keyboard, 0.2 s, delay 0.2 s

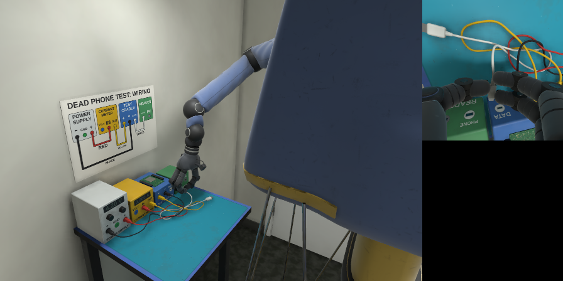R -110 603 976, -19 98 -8, -65 -19 -73, 4, tips 0 -15 158, 15 9 161, -15 14 160. Camera 660, 0 35 94, 100 -1 0

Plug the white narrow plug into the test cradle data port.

> a8 f1 w1 q3 j1 x4
